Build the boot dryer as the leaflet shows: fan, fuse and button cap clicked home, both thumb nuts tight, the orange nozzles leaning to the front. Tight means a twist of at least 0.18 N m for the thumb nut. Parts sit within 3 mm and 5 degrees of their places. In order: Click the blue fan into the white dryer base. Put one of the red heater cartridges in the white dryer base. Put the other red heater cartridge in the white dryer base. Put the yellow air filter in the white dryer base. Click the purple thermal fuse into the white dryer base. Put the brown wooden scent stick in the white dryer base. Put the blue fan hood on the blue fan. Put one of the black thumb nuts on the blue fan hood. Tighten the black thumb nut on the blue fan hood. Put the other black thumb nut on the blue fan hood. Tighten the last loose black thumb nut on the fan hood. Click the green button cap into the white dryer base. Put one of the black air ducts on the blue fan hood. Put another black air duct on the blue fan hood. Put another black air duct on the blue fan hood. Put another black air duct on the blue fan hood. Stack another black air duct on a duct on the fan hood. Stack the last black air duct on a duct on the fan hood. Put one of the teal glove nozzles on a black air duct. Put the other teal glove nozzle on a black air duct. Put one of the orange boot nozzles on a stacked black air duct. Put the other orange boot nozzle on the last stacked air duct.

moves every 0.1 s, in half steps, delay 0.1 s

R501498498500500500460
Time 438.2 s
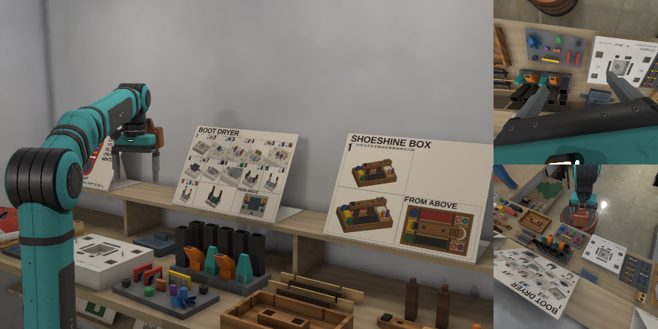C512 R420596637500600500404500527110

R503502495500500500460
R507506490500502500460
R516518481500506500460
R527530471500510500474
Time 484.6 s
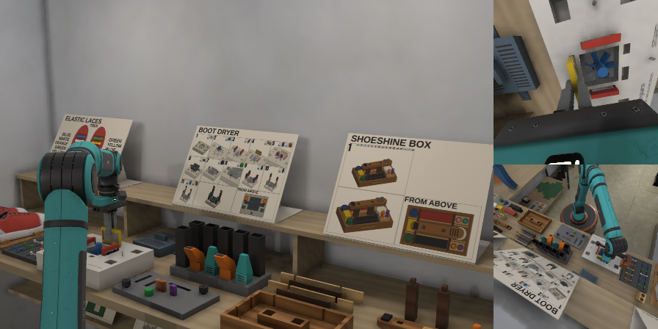C512 R386654689500600500443500418008

R501512498
R501512498
R501506498
hold
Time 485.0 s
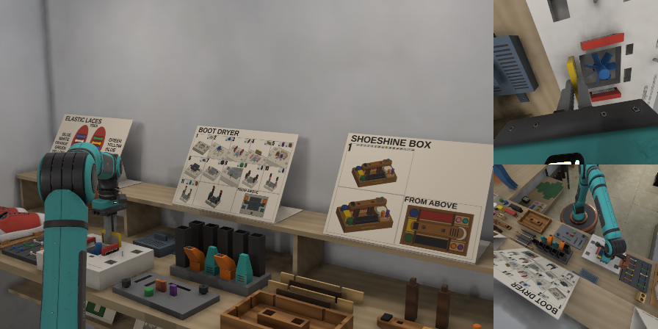C512 R386656689500600500443500418008

hold
R502504496
R502510496
R502518496
R501522498
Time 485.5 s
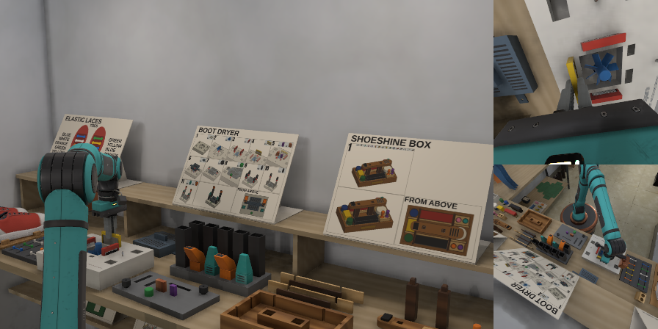C512 R386658689500600501443500418008

R501522498
R501518498
R501510498
hold
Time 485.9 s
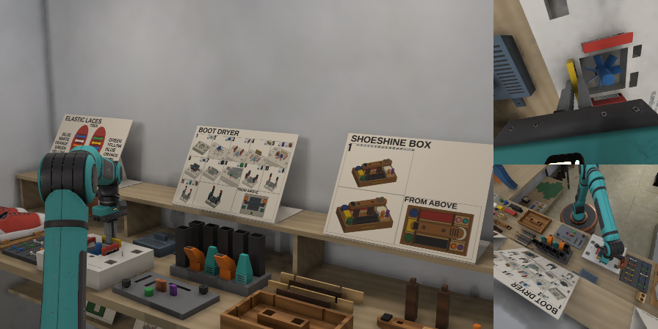C512 R386661689500600501443501418008

hold
R501506498499500502515
hold
hold
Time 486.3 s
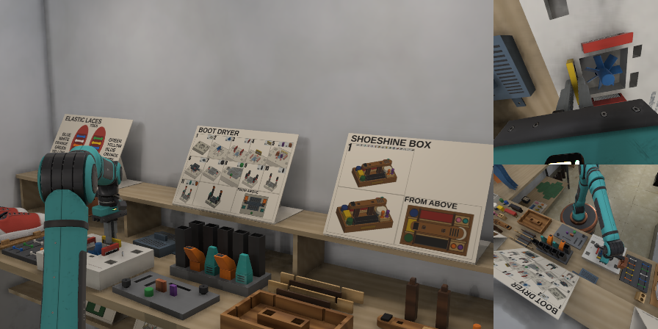C512 R386662689500600500443500418023

hold
hold
hold
R501490498
R502480496
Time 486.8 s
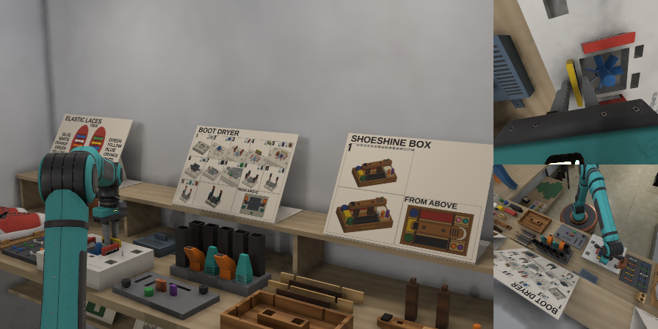C512 R386662689500600500443500418023

R504460495
R510446487500500500504
R527444466500502500500
R546454440
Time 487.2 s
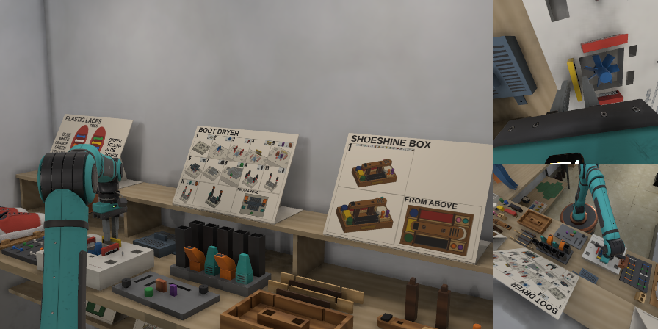C512 R387656688500600500443500418027

R564472419500502500500
R572484410500502500500
R577496406
R577498406500502500500
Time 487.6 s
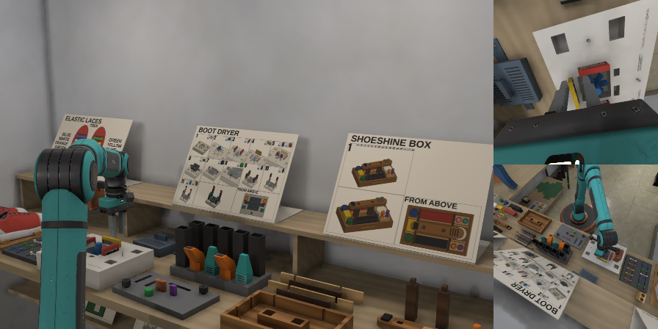C512 R398651675499600500442500418027

R578498404500502500500
R578496404
R578496404498504499500
R578496404
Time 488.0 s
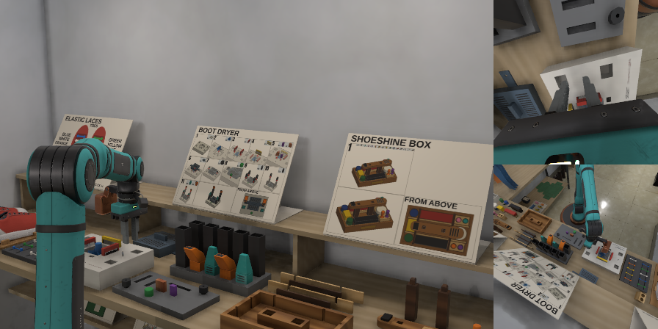C512 R411652658499600501441500419027

R578498404
R578496404501502498500
R578496404
R576496403
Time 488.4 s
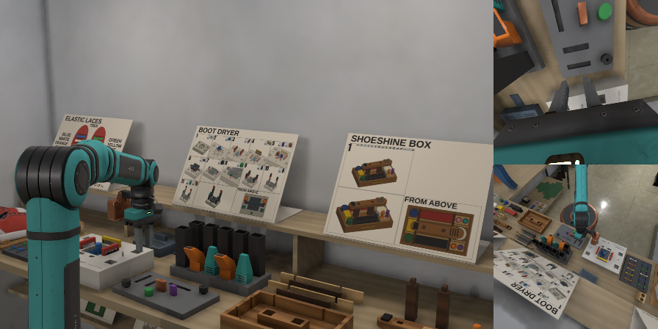C512 R427651639499600501440500420027

R576498403498502499500
R575498405498504499500
R571502409
R564508419
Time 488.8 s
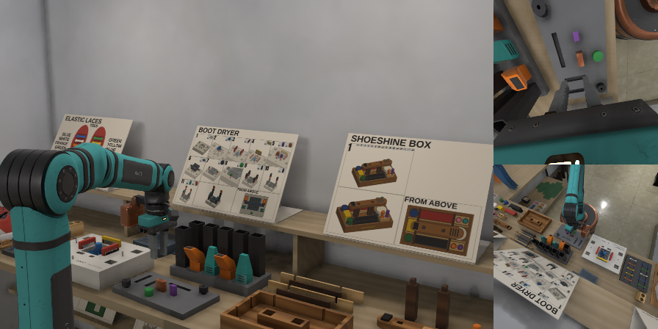C512 R439651625499600500439500421027

R548524439
R535540459
R517554477
R507560490
